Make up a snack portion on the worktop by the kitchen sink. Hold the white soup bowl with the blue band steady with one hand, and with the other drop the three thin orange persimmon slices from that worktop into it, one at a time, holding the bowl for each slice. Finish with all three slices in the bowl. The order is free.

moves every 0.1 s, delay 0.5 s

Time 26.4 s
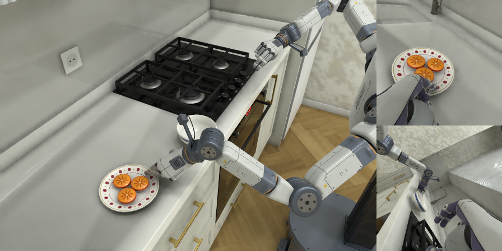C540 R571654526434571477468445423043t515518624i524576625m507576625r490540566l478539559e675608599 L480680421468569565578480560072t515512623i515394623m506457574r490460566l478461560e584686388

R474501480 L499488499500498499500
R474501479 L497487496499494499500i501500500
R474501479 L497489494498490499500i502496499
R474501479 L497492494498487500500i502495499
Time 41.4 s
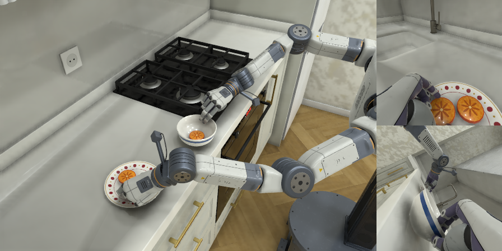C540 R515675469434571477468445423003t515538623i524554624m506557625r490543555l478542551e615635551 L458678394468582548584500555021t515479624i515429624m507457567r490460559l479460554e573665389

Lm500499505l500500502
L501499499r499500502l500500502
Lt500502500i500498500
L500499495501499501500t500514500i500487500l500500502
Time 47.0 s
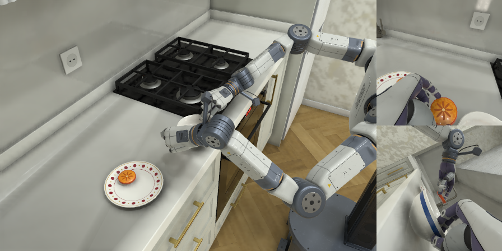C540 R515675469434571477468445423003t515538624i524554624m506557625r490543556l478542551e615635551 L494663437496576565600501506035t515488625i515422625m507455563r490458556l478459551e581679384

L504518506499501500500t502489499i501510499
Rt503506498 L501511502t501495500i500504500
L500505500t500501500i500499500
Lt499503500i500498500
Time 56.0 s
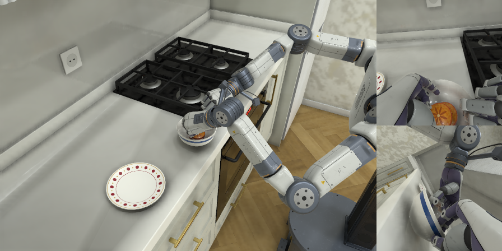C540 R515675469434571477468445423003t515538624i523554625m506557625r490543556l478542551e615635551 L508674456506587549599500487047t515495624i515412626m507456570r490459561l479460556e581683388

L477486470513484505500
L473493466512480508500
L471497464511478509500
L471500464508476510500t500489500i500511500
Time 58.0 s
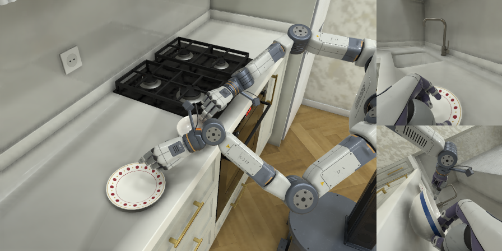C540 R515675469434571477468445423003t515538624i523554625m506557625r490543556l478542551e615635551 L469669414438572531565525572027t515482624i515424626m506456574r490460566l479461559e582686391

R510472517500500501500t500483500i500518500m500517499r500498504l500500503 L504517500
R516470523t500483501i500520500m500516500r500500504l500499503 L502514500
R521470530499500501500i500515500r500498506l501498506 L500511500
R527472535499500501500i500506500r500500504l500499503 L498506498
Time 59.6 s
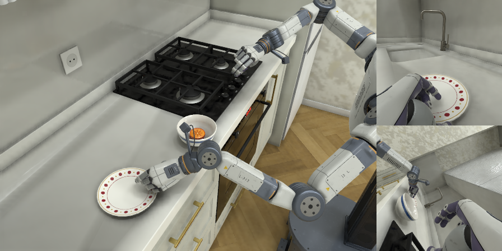C540 R553649514429566475471441424043t515518625i523576625m507576625r490540565l479540559e654617594 L463682402439572535569525568029t515484624i515424626m506456574r490460566l479461559e585687386

L479500480t500498500
L482500482
L485500484
L487500487
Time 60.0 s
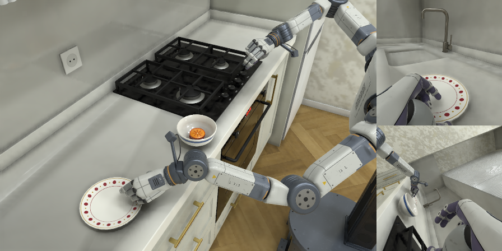C540 R561648522429565475472441424043t515518625i523576625m507576625r490540566l479539560e667614599 L454682392440572535569525568028t515483625i515424626m506456574r490460566l479461559e579679388

L490500489
L492500493
L495499495
L500493500t500498499
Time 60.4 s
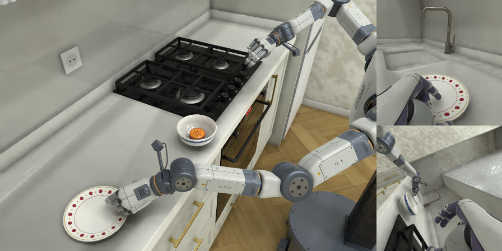C540 R562648523429566475472441424043t515518625i523576625m507576625r490540566l479539560e668613599 L445682384439572535569525568028t515483625i515424626m506456574r490460566l479461559e573670392

L505485504
L511477510499501499500t500499500
L516471517497503499500t500507501i500494500
L523470528493507499500t500512501i500490500
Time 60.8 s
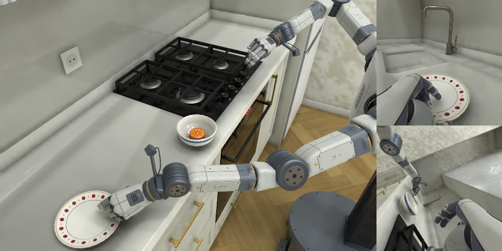C540 R562648523429566475472441424043t515518625i523576625m507576625r490540566l479539560e668613599 L443682381439572535569525568028t515483625i515424626m506456574r490460566l479461559e570662396

L530473537490511498500t500511500i500491500e513515481
L536478545487514497500
L540483550485516496500
L541488552484517496500
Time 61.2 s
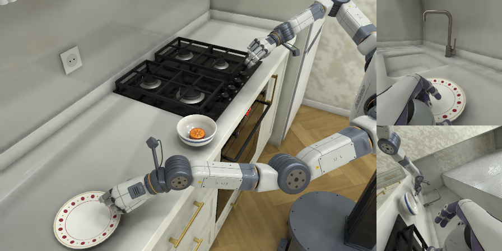C540 R562648523429566475472441424043t515518625i523576625m507576625r490540566l479539560e668613599 L448672387441573534570527566031t515484625i515421626m506456574r490460566l479461559e573667392

L541491553483518495500
L541494553482519495500
L541495554482520495500
L542497555481520495500e497494501
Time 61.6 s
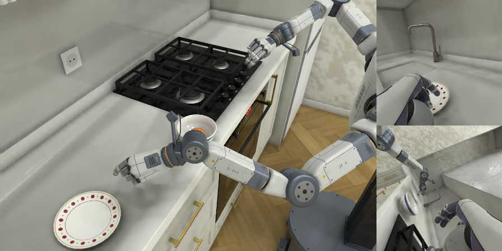C540 R562648523429566475472441424043t515518625i523576625m507576625r490540566l479539560e668613599 L463663405450581529582535545043t515493624i515414626m506456574r490460566l479461559e578673385

L541498554481519496500e494492505
L541499555482519496500
L541499555483519495500
L540500553484518495500
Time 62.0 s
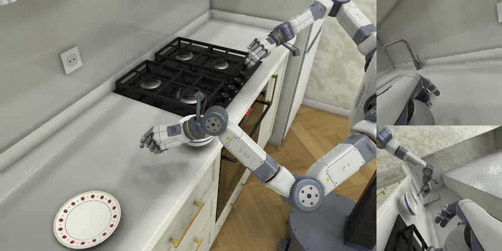C540 R562648523429566475472441424043t515518625i523576625m507576625r490540566l479539560e668613599 L479661424460589520591537516043t515493624i515414626m506456574r490460566l479461559e580674383

L540501552485516496500
L536503546487513497500
L531503539490510498500
L525502531493507498500
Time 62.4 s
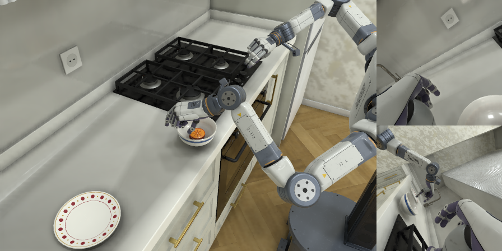C540 R562648523429566475472441424043t515518625i523576625m507576625r490540566l479539560e668613599 L496661446468595505593532483043t515493624i515414626m506456574r490460566l479461559e577671387

L518502523495505498500
L510501513
hold
hold
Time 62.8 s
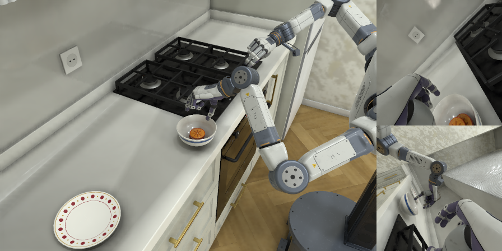C540 R562648523429566475472441424043t515518625i523576625m507576625r490540566l479539560e668613599 L512662465472596492589523460043t515493624i515414626m506456574r490460566l479461559e572670397

hold
hold
L500506501
L501512502
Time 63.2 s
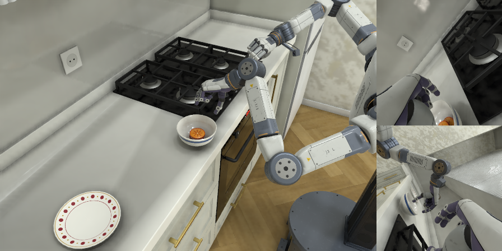C540 R562648523429566475472441424043t515518625i523576625m507576625r490540566l479539560e668613599 L517662471473596489587520455043t515493624i515414626m506456574r490460566l479461559e570670401

L501517502
L501518501
L501518501
L500516501
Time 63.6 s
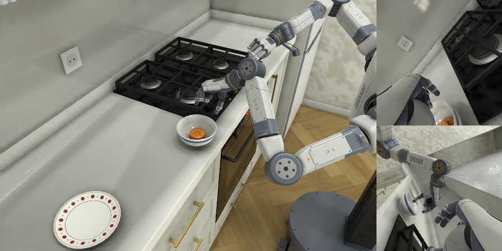C540 R562648523429566475472441424043t515518625i523576625m507576625r490540566l479539560e668613599 L517664471473596489587520455043t515493624i515414626m506456574r490460566l479461559e571670401

L500514500
L500511499
L499507497
L497502494
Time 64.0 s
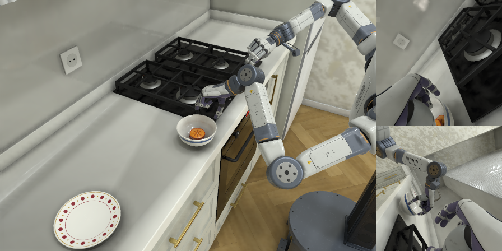C540 R562648523429566475472441424043t515518625i523576625m507576625r490540566l479539560e668613599 L517671472473596489587520455043t515493624i515414626m506456574r490460566l479461559e572674400

L494500490e502497489
L493500487
L491500483
L489500479
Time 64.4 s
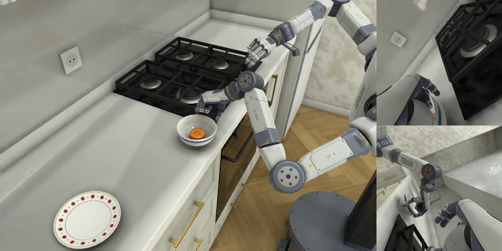C540 R562648523429566475472441424043t515518625i523576625m507576625r490540566l479539560e668613599 L517675471473596489587520455043t515493624i515414626m506456574r490460566l479461559e574676398

L488500476
L486500473i499500500
L484500470
L483500468
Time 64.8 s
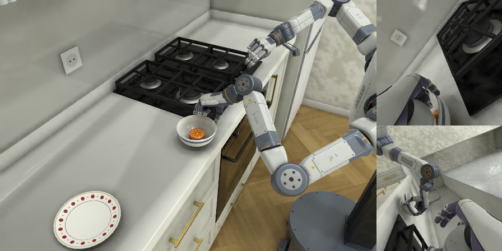C540 R562648523429566475472441424043t515518625i523576625m507576625r490540566l479539560e668613599 L513675465473596489587520455043t515493624i516413626m506456574r490460566l479461559e575675394

L485500469
L486499472t499499500
L488499476t498499500
L489500479t499499500
